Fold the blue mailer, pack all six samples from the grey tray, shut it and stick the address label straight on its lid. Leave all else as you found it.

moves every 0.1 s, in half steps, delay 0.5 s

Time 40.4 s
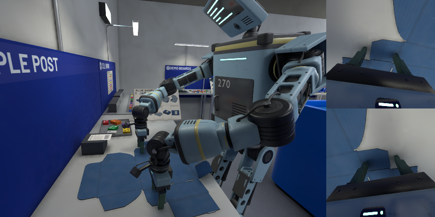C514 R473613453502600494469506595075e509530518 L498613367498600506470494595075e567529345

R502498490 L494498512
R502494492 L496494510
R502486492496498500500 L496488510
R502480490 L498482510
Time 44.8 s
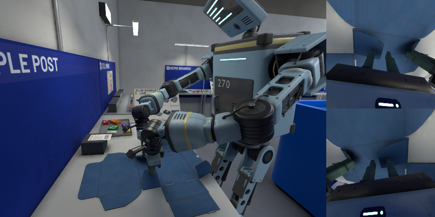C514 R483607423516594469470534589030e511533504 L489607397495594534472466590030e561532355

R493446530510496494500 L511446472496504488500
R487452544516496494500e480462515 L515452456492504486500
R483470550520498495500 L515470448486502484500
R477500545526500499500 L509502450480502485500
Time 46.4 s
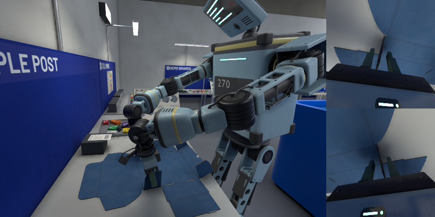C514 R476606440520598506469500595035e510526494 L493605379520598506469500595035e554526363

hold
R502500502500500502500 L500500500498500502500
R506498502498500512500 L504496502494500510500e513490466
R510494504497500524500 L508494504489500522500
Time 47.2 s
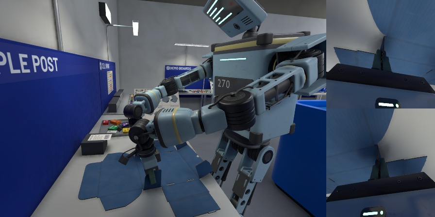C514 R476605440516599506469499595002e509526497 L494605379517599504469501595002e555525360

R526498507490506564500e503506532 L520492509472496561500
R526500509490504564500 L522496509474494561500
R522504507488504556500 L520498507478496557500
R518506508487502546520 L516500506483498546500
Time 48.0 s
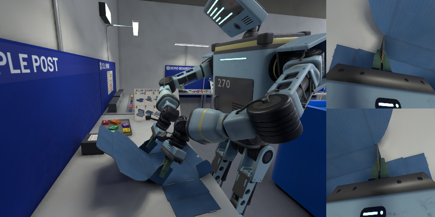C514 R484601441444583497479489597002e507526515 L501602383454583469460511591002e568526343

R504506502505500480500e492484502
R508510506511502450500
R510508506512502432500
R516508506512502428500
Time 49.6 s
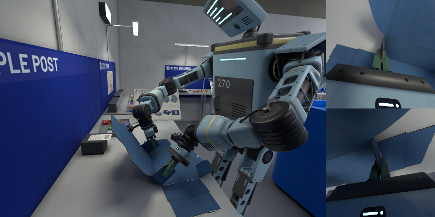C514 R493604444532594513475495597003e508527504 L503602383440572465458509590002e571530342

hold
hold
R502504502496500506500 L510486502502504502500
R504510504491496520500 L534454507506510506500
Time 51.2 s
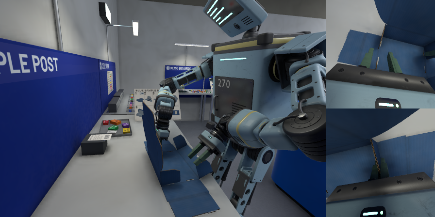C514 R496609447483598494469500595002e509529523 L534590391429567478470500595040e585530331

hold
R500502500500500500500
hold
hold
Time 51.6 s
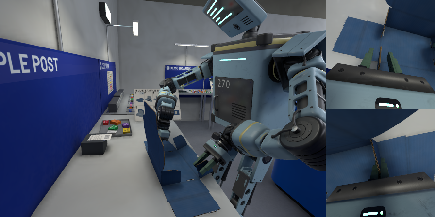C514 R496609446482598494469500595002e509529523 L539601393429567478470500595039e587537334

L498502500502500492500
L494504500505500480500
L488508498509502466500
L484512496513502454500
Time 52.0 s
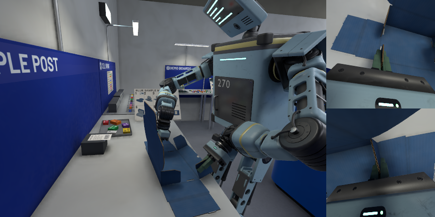C514 R497609446482598494469500595002e509529523 L539602393429566477470500595002e587538335

L482516494516500444500e484466488
L482520494518500439500e492486496
L484522492520500437500e492506508
L486526492520500433500e479512521
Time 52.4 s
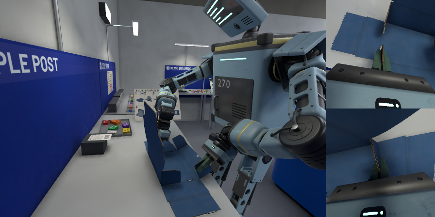C514 R497609446482598494469500595002e509529523 L538602393439577480470501595002e586534333

R496502502 L486528494520500433500
L490526496518500439500
L492524496515500448500
L496522498513502458500
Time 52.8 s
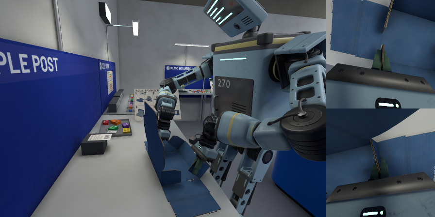C514 R497609446482598494469500595002e509529523 L534605392473596491470501595002e583530332

L498520498509502470500
L500514500504500484500
L502512500502500494500
hold
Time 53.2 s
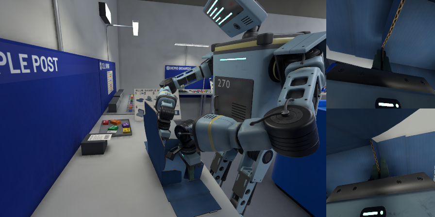C514 R497609446482598494468500595002e509529523 L532610391525596508469500595002e574532341

hold
R498502500500500500528
hold
hold
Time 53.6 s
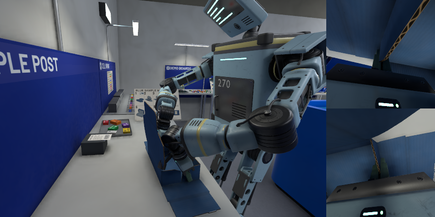C514 R497609447482598494469500595002e509529523 L531612391537592511470500595002e570534346

hold
R498486498500500498500
R500440498502500494500e484464506
R500396504504500490470e476442515
R499392524504500486500e483440530
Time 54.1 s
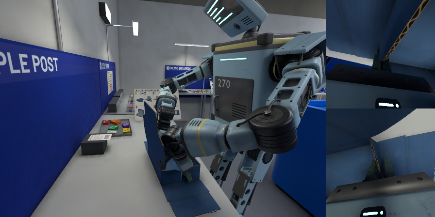C514 R497610447482598494469500595030e509529523 L531612391537592511470500595002e570534345

R497418550504500486500
R488474584504500488500
R483526608504500490500
R481550619504500492500
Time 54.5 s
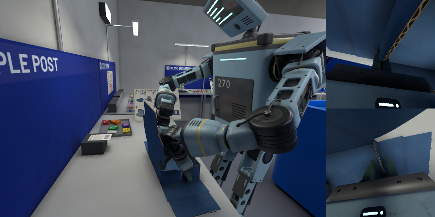C514 R497598447485599495469500595030e506523525 L531612391537592511470500595002e570534345

R481550619504500494500
R481548619504500492500e534492579
R483550608e532492563
R488556564
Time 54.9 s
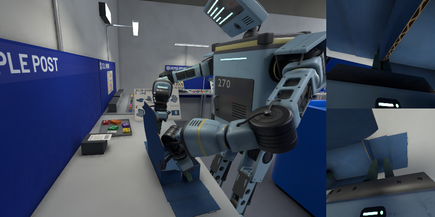C514 R495591464494600498469500595003e508517540 L531612391537592511470500595002e570534346

R495558520500500498500
R498548498
R500530498
R500514498
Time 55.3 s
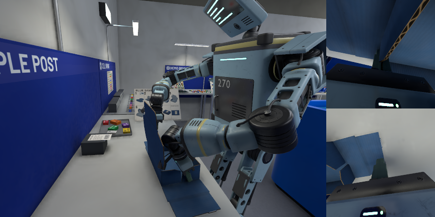C514 R491600486499600500469500595000e514517553 L531612391537592511470500595002e570534345

hold
hold
hold
hold
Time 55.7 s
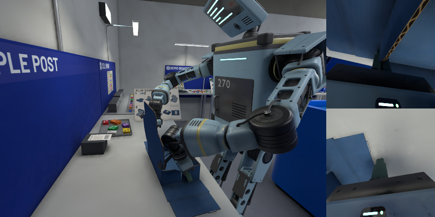C514 R491611491500600499468501595000e516520556 L531612391537592511470500595002e570534345

R498502500
R496502500
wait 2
R500500496
R502500488490500496500 L504512498508500498500
R505498480480500495500 L504510498516500500500
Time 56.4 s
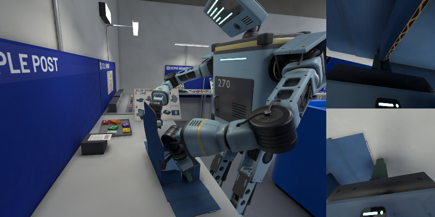C514 R491612491500600499469500595000e516521555 L531612391537592511470500595002e570534346

R505494480482500494500
R505486480488500496500
R506482482490500496500
R505478480490500496500 L504512500500500494500
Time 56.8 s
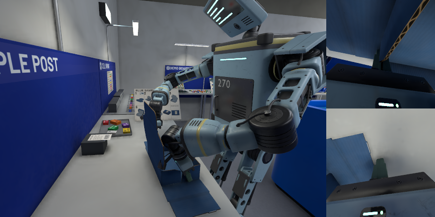C514 R491612491500600498468502595000e516521555 L531612391537592512470500595002e570534345

R507466474486500496500 L502512500496500494500
R509452468482500494500 L502512500496500492500
R511442462482498494500 L502512500496500494500
R513438456480498493522e498480508 L502512500496500494500
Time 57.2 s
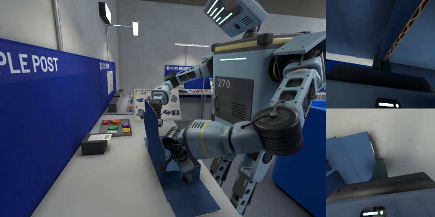C514 R492609487504599486469515594000e518521558 L531612391535592517470493595002e572534344

R515438450472500491500e502482512
R517440446464500489540
R518462441456498485528
R520488435450498483536
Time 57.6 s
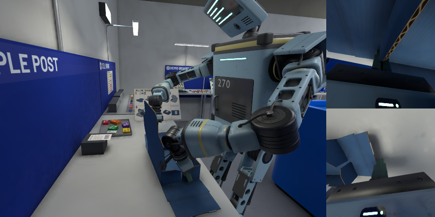C514 R494599481507597475470526592000e519518561 L531612391536592513470498595002e571534345

R518508437454500485500 L502514498
R516518438464500489528
R518524435476500493500 L502514498502498496500
R518524433488500496500
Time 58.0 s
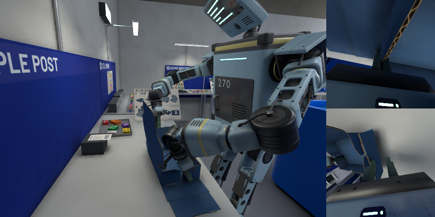C514 R498588470516586452473551582044e520516563 L531611391536592512471499596002e571534345

R516522440502500500500e477514457
R515524450516500504491
R513524460530500509500
R511524468540500513493
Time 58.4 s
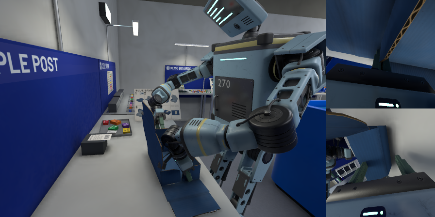C514 R502590456523567430479574564086e522526560 L531611391537592511471500596002e570534346

R507524476554500517500
R502526488567500522489
R496528496565504540500
R494526494556508559500
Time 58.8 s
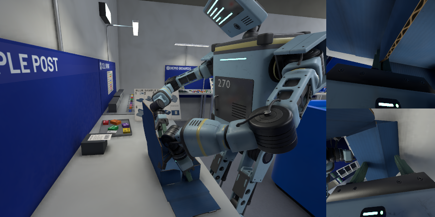C514 R506595445521574436477567571077e516527550 L531611391537592511470500596002e570534345

R490530498538508561490
R490536504511506552500e505522462
R496542504495502540500
R498544504495502532500
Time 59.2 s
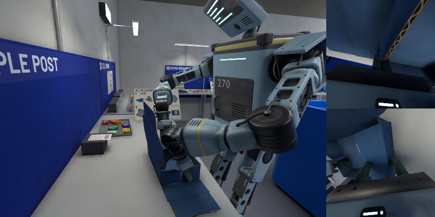C514 R506600443502597475469524592059e507522530 L531611391537592511470500596002e570534346

R496500498500500500497 L498500500500500500500
R498500500500500502508
hold
hold
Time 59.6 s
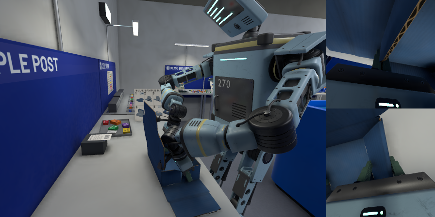C514 R505606444465593490469498595050e507525519 L531611391538592512470500595002e570534346

hold
R498506502500500500500 L502506500500498498500
R498510504498500504503 L502512500
R498514504498500506500 L502512498502500496500
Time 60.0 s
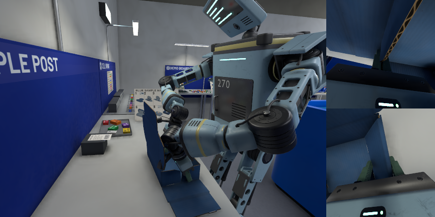C514 R505605443465593489469499595049e507525519 L531611391538592512470500596002e570534346

R498516504500502508500
R498514502502502510500
R498514500502502510500
R498512500502502508500
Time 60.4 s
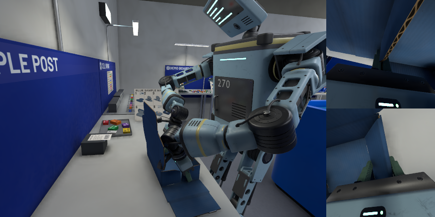C514 R505606444463592488469500595052e507526520 L531611391538592512470500595002e570534346

R498510500502502506500
hold
hold
R498502500
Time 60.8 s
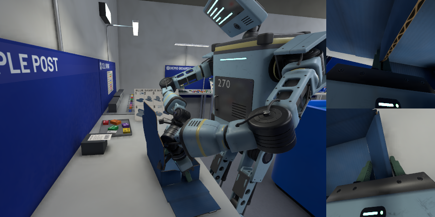C514 R505608444458590489470498595052e508528519 L531612391538592512470500595002e570534346

hold
R498502500502500500496
R496504500
R496504502500500500489
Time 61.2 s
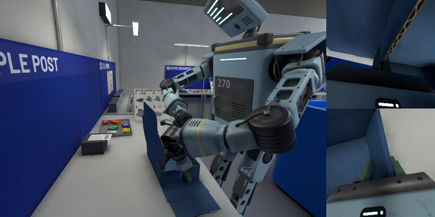C514 R505610444455589490471496596052e509530518 L531612391538592512470500595002e570534346

R494502504498500500500
R496500506498500500490
R492498514500500500490
R492498516500500500490
R492498518498500500490
R492500516500500500490e496490514
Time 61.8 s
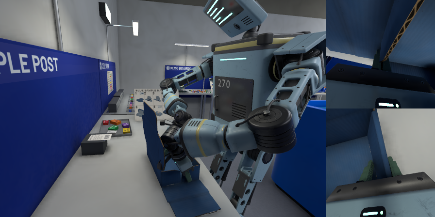C514 R504610445455589489470496595041e509530519 L531612391538592512470500595002e570534346

R494502510502500500490
R496500506504502500490
R496500504502500502491
R498502502502500502493
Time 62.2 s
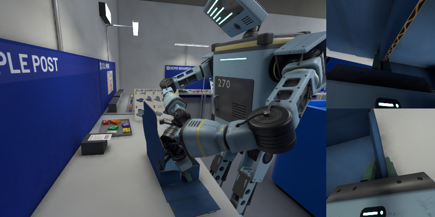C514 R504609447456589485469500595025e509529523 L530612391538592513470499595002e570534346

R500502498502500500495
R500500498502500500495
R500500498502500500495
R500502498500500500508
